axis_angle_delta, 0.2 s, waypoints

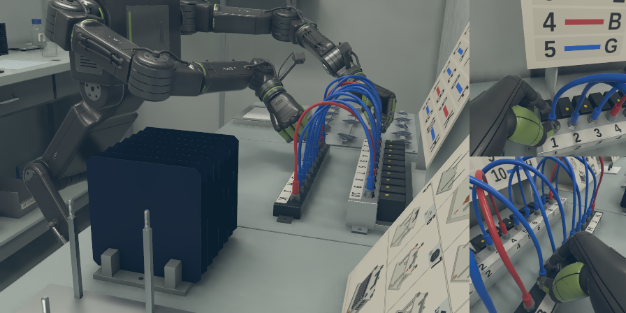R 610 4 61, 57 29 -77, 53 -84 7, 0, tips 17 39 123, 16 58 126, 6 45 63, -10 43 56, -22 42 51. L 715 127 85, 28 -57 -77, -92 -38 -6, 0, tips 18 -37 124, 16 -56 125, 7 -45 63, -10 -43 56, -22 -42 51. Base. Camera 1102 -1060 391, -53 79 -31, 83 56 2

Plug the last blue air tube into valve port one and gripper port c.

right position: -0.1 0.2 -1.0; rotation: -0.37 0.92 0.07 1.0; thumb: 0.3 3.3 -1.8; index: 0.7 -3.5 -1.9; ring: 0.0 0.0 0.0; little: 0.0 0.0 0.0
left position: 0.0 0.0 -1.0; rotation: 0.44 0.90 -0.05 1.1; thumb: 0.3 -3.4 -1.7; index: 0.8 3.3 -1.9; middle: 0.0 0.0 0.0; ring: 0.0 0.1 0.0; little: 0.0 0.0 0.0
base: 0.0 0.1 0.0
